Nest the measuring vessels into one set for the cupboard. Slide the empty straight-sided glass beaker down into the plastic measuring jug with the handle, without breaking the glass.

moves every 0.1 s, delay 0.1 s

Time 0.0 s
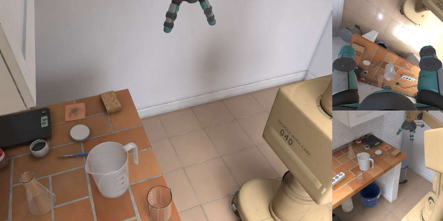C543 R514593450500600500533500406133t500420620i570540620m430540620e621532430

hold
R500500499t500504500i497498500m503498500
R500500498t500507500i494496500m506496500
R500501496t500510500i492495500m508495500
R499502493500501500500t500510499i491495499m509495499
R498503491t500511499i491495499m509495499
R498504489500501500500t500511499i491495499m509495499
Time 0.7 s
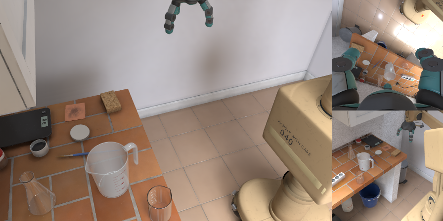C543 R514594449500600500533500405120t500430620i561535620m439535620e621532430

R497505486499502501500t500511500i491495500m509495500
R497505484t500511500i490494500m510494500
R497506482500502500500t500511500i490494500m510494500
R497507480500502500500t500512500i490494500m510494500
R496508478499502501500t500512500i490494500m510494500
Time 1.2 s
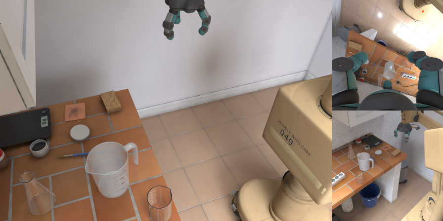C543 R513596441499600500530500404088t500446619i547527620m453527620e621532428

R495509477499503501500t500512500i490494500m510494500
R495510476500503500500t500512500i490494500m510494500
R495512473500503500500t500511500i489494500m511494500
R496512472499503501500t500511500i489494500m511494500
R496511472499503501500t500512500i489494500m511494500
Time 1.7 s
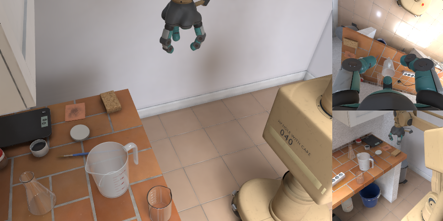C543 R510602428499600499524500403055t500464620i534519620m466519620e618533425

R495512471499503501500t500512500i489494500m511494500
R493513470499503501500t500512500i489493501m511493501
R493514470499504501500t500512500i488493502m512493502
R494515469499504500500t500506500i492495502m508495502
R495515468499503500500t500505499i492495498m508495498
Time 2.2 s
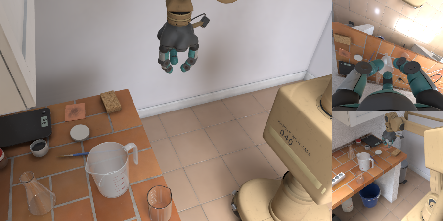C543 R507609411497600498518499402023t500481620i520512623m480512623e615534421

R495515468499503501500
R495516468499504501500t500503498
R496517468499504501500t500507496i491495495m509495495
R496517467499504501500t500500501i500500501m500500501
R495517467499504501500t500499501
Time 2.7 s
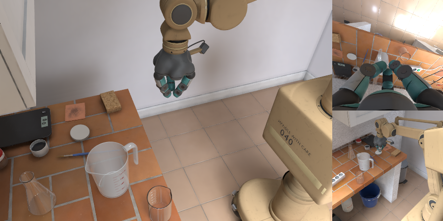C543 R504618394495600497511498401005t500488618i511507621m489507621e609537416

R495518469500504501500t500503498i495497497m505497497
R495520471500503501500t500499501i501500500m499500500
R495521471499503501500t500498501
R494522472499504500500i502501501m498501501
R495522473499504500500
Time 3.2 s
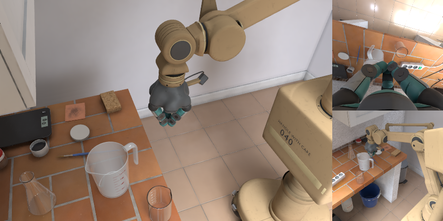C543 R501629377493600497504497400003t500487619i510506620m490506620e602542409

R496522475499503501500
R496522476499503501500
R496523478499504501500
R496523479499503501500
R496522482499503501500
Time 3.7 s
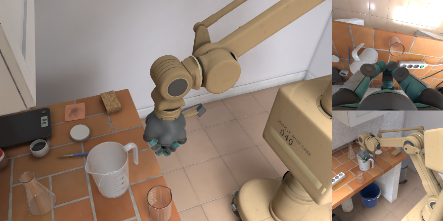C543 R498642363492600496497496400004t500486619i510506620m490506620e595550402

R496522484499503500500
R496522486500503500500
R497521489
R499521491499501501500
R500520492
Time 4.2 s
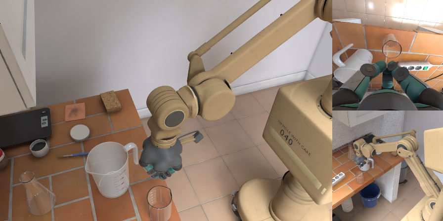C543 R496654354491600496492496400004t500486619i510506620m490506620e589557396

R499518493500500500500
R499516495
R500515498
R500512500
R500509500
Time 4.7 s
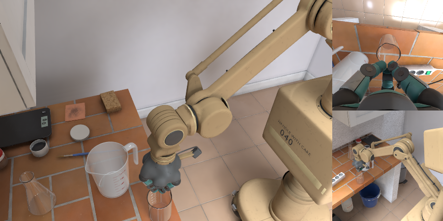C543 R495664351491599496492495400004t500486619i510506620m490506620e586563393

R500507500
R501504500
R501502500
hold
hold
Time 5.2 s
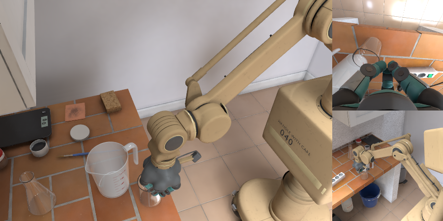C543 R495668351491599496492495400004t500486619i510506620m490506620e585564393

hold
R500499501
R499500503
R497500505
R496499506
R496499507
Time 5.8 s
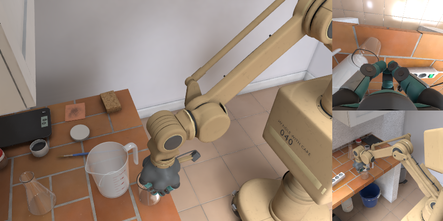C543 R495668352491599496492495400004t500486619i510506620m490506620e584565393

R495500508
R494500510
R493499512
R492500512
R492501511
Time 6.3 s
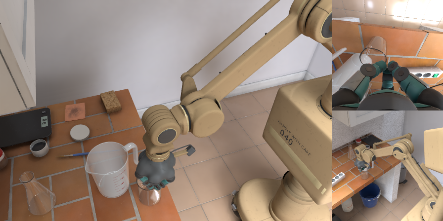C543 R492668357491599496492495400004t500486619i510506620m490506620e583565395

R492503511
R493506511
R495509508
R497511505
R499511502
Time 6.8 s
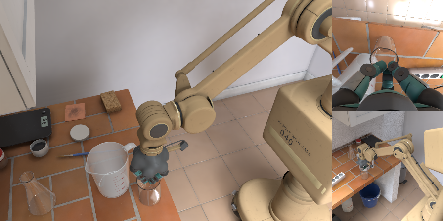C543 R488671363491599496492495400004t500486619i510506620m490506620e580568397

R500510501
R500508501
R500507501
R500505500
R500503500
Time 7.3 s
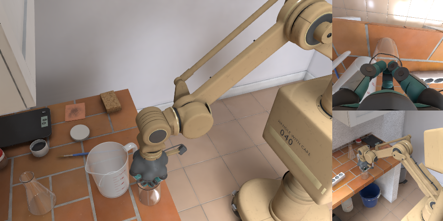C543 R487676363491599496492495400004t500486619i510506620m490506620e578571397

hold
hold
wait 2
R501500501t500501500
R501501501t500497500i504502502m496502502
R501502502t500493500i506503502m494503502
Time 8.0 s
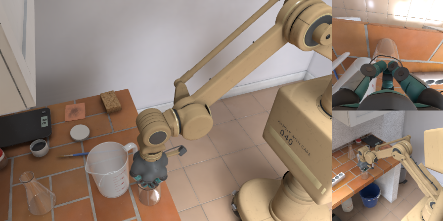C543 R487677363491599496492495400004t500486619i510506620m490506620e578571397

R500502502i508505499m492505499
Rt500493501i509505499
Rt500492503i514508499m489507499
Rt500490503i517510501m486508501
Rt500489504i518511504m485509503
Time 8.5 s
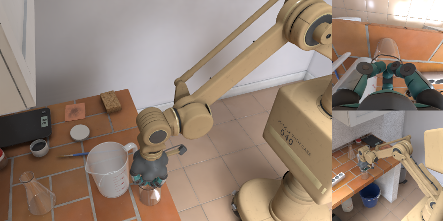C543 R487677364491599496492495400005t500485616i509505613m490506615e578571397

Rt500488505i519511508m485509506
Rt500494504i512507509m493504506
Rt500496503i509505509
R500508500m497502505
Ri506504507m498501503
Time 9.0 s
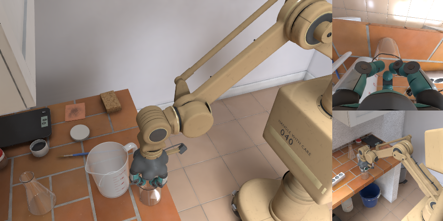C543 R487676364491599495492495400013t500482617i512507613m484509616e578571398

Rt500498501i507504505m497502502
Rt500503499i502501502m503498498
R500507500t500509495i495497496m510494492
R500505500t500513490i489494489m516491484
R500502499t500512491i490494490m514492487
R501497499t500508494m509495491
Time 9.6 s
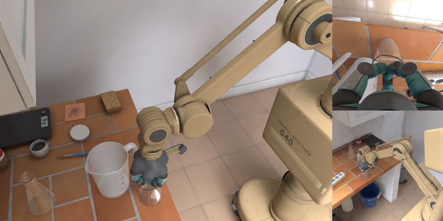C543 R487677364491599495492495400000t500489613i508505611m491505612e578571398

R502496500t500507495i492496493m509495492
hold
Rt500490507i511506509m489506509
Rt500493506i508505511m492504511
R500498500t500497505i505503510m496502509
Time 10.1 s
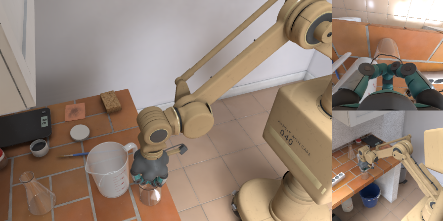C543 R488676364491599496492495400000t500489614i509505612m491505613e578570397

R501495500i501501505
R500492500t500502501m502499500
R499490500i497499499m503498498
R498490500
R498492499
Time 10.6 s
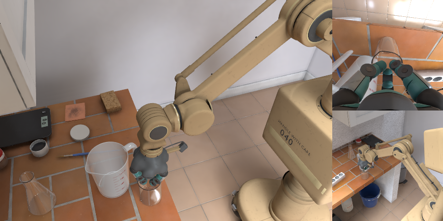C543 R488673364491599496492495400008t500486620i513508621m488507621e579569398

R498494499
Rm500500501
hold
Rt500502499
Rt500509494i490494493m510494493
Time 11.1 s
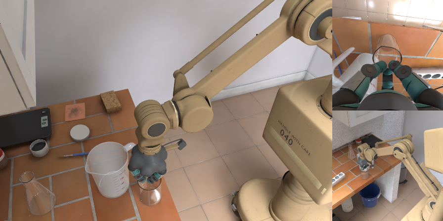C543 R487671364491599496492495400007t500487620i512507621m488507621e580568398

Rt500502500i496498498m498501501
Rt500499502m494503503
Rm494503502
Ri499500500m494504502
Ri501500500m494504502
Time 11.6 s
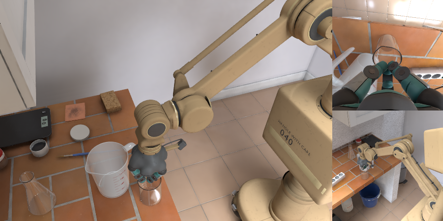C543 R487671364491599496492495400005t500488620i509505620m486508622e580568398

Rm494504502
Rm494504501
Rm494504501
Rm494504501
Rm494504501
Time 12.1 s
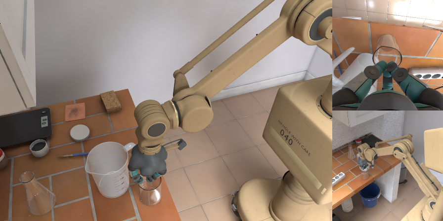C543 R487671364491599496492495400010t500488620i508505619m479512623e580568398

Rm494504500
Rm494504500
Rm494504500
Rm494504499
R499499500m494504499
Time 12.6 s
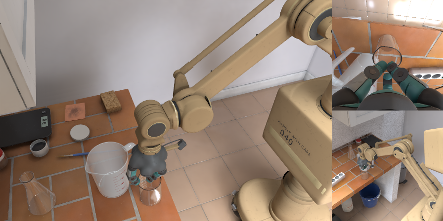C543 R487671364491599496492495400016t500488620i508505619m471517624e580568398

R498499499500500501500m494503499
R497500498499500502500m498501498
R496500498m500500498
R496500499499500502500m502499498
R496501499499500502500m502499498
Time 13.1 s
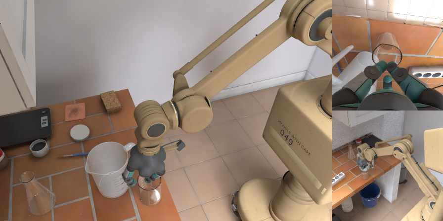C543 R485671363489599495492494401020t500488620i508505619m466520622e579569398

R496502499499500502500
R496503498499500503500
R497504499499500503500
R498505499
R499505500499500501500
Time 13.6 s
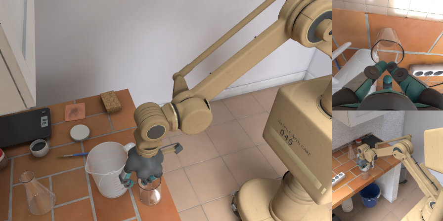C543 R483672362485599493492492401018t500488620i508505619m468518620e579569398

R499505500
R500505500
R500506500
R500505500
R500504500
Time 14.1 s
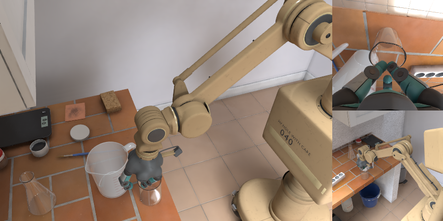C543 R483676362484598492492491401019t500488620i508505619m468518620e578571397

R500504500
R499503500
R499502500
hold
hold
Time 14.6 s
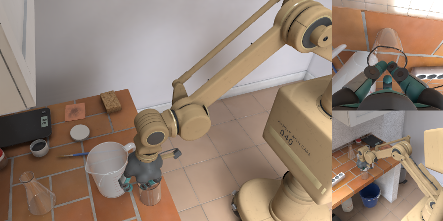C543 R482678362484598492492491401019t500488620i509505619m468518620e577573397

Rt500500499
hold
Rm506496501
hold
Rm506496501
Rt500501501m506496500
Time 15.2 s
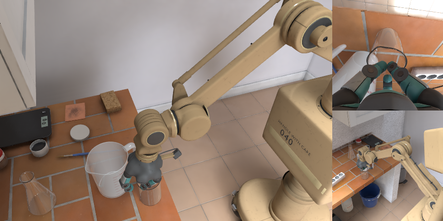C543 R482678362484598492492491401016t500488619i509505619m471517621e577573397

Rt500504499m506496500
Rt500506498m506496500
Rt500501500m506496500
Rt500499500m506496499
Rm506496499
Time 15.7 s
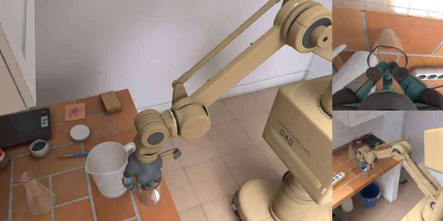C543 R482678362484598492492491401010t500490620i509505620m479512622e577573397

Rt500499500m506496498
Rt500499500m506496498
Rt500498501m506496498
hold
Rm506496498
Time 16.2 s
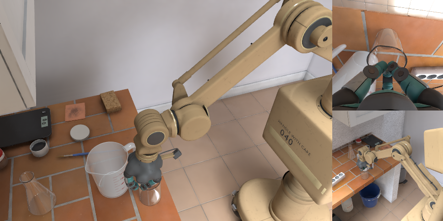C543 R482678362484598492492491401007t500488620i509505620m484509621e577573397

hold
hold
hold
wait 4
Rt500501500
Rm507496497
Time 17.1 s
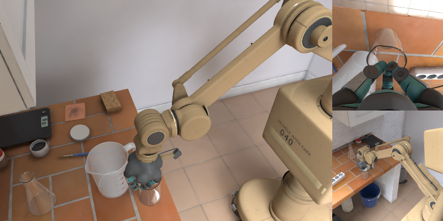C543 R482678362484598492492491401006t500488620i509505620m485509622e577573397

Rt500502499
hold
Rt500501498
Rt500500499
Rt500499499i499500500
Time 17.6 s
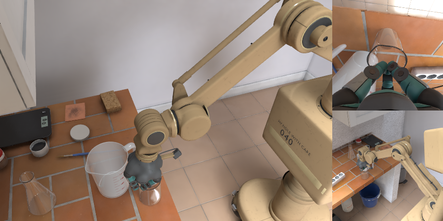C543 R482678362484598492492491401005t500489619i509505620m485508623e577573397

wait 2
R500499500t500500501i501500500
R500498500t500506499i499500500
R500497500t500509496i498499499
R500497500t500509495i494497496
R501496500t500501499i494497496
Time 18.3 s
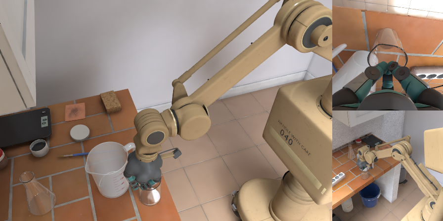C543 R482677362484598492492491401004t500491619i509505620m486508623e577572397

R501496500t500498501i494496496
hold
R500498500
hold
hold
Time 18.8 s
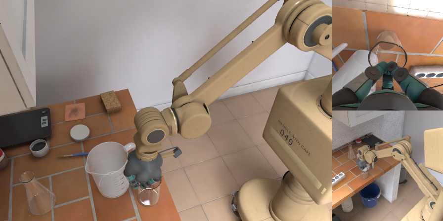C543 R482676362484598492492491401004t500490619i508505619m486508622e578572397

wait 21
Rt500502499i498499499m499500500
Ri496498497m504498498
Rt500508495i488493491m512493492
Rt500513491i482489483m520488485
Rt500514490i480489481m521488483
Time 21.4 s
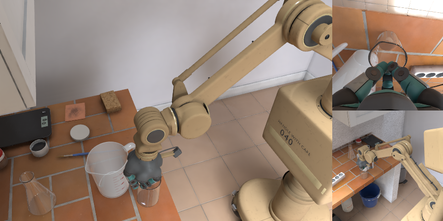C543 R482676362484598492492491401003t500491619i508505619m486508622e578572397

hold
hold
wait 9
R501497500
R501496500
R500494500
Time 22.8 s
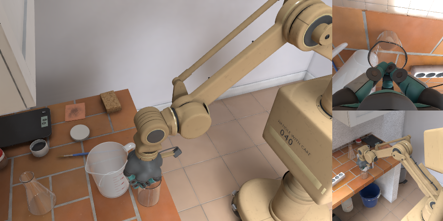C543 R482675362484598492492491401000t500491619i507504618m487507622e578571397

R500493501
R501494501
R501496500
hold
hold
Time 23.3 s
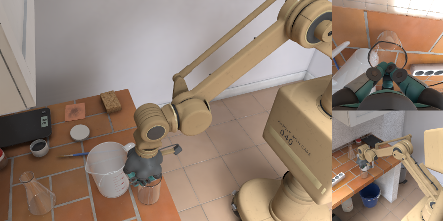C543 R482673362484598492492491401000t500491619i507504618m487507622e579570398

R500499500
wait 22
R500498501
R500496501
R501494500
R501492500
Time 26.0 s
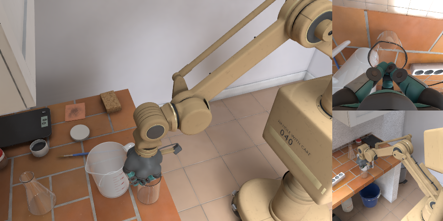C543 R482672362484598492492491401000t500491619i507504618m487507622e579570398

R500491500500499500500
R500489500
R500488501500499500500
R501487501
R501487500501498500500
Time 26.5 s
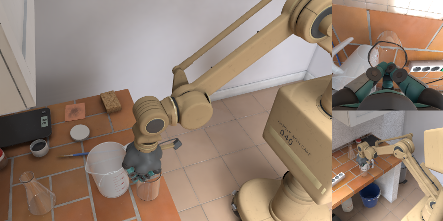C543 R482667362484598492494491401000t500491619i507504618m487507622e580567398

R501485500
R500483500500498501500
R500482501
R500483501500499500500
R500482501500498500500
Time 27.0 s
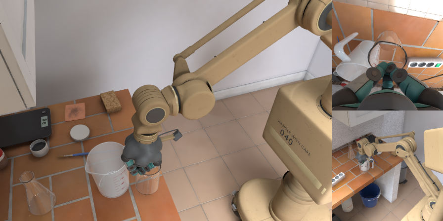C543 R482658362483598492497492400000t500491619i507504618m487507622e583563399

R499481501500498500500
R499480500500498500500
R500481500500498500500
R499481500501498500500
R498479501501498500500
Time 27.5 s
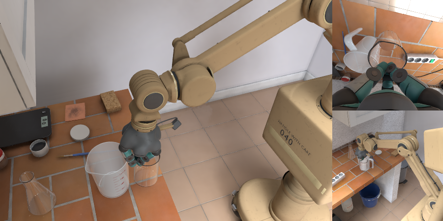C543 R482648362484598492501492400000t500491619i507504618m487507622e586559400

R498479501500498500500
R497480502500498501500
R495480503500498501500
R493481504500498500500
R490483505500498500500
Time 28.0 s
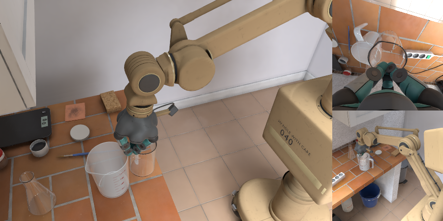C543 R480637363484598492504493400000t500491619i507504618m487507622e587557402

R488486507500498500500
R486489508500498500500
R484493508500498501500
R483497508
R483499508500498500500
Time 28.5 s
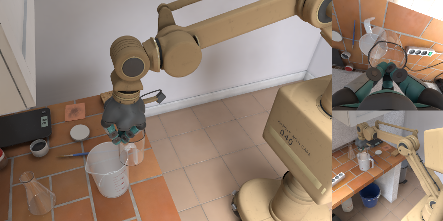C543 R472631367484598492508493401000t500491619i507504618m487507622e584560403

R484501507501498500500
R485502507
R486503506500499501500
R486503506500498501500
R487503506500498500500
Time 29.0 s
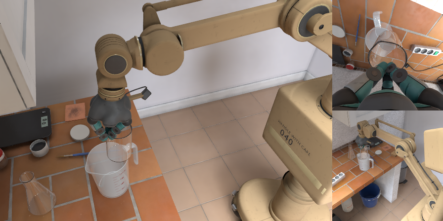C543 R463633371484598492511493401000t500491619i507504618m487507622e577569404

R489504505500499500500
R490505505500499500500
R491505505
R493504504500499501500
R495504503
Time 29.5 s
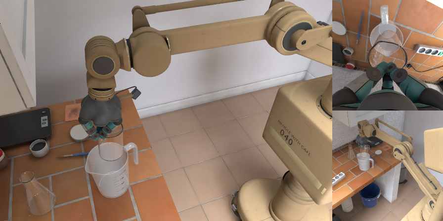C543 R457635373484598491513494401000t500491619i507504618m487507622e572578404

R496503502500499500500
R497503501
R498503501
hold
hold
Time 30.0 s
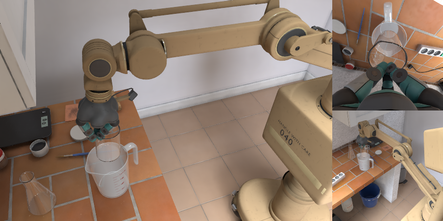C543 R455638374484598491515494401000t500491619i507504618m487507622e570582404

hold
R500501500
R500503500
R501505499501499500500
R501508499
R500511499501500499500
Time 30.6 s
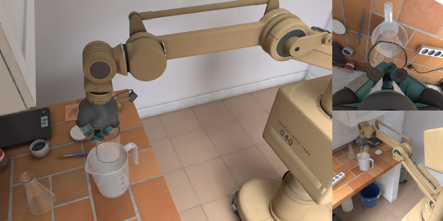C543 R455639374484598492515494401000t500491619i507504618m487507622e570583404

R500513500
R500514500
R501515500501500499500
R500515501
R499515500
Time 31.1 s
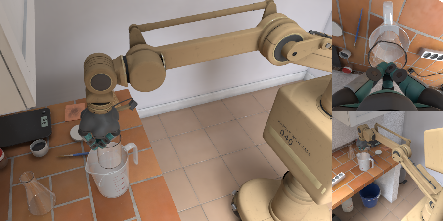C543 R455647374485599493515495401000t500491619i507504618m487507622e569586404

R499515500500500499500
R500515500501500498500
R500514500
R500513499
R500511500
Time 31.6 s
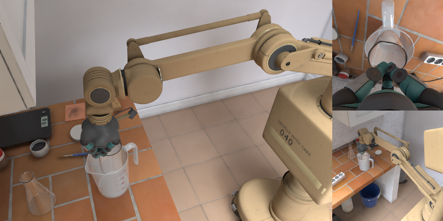C543 R455655374487599494515496401000t500491619i507504618m487507622e567592403

R500509500501499499500
R501506500
R501504500
hold
hold
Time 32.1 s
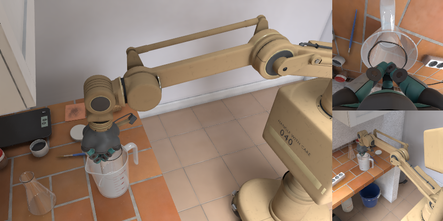C543 R455660373488599495516497401000t500491619i507504618m487507622e566595403

hold
hold
hold
R501498500
hold
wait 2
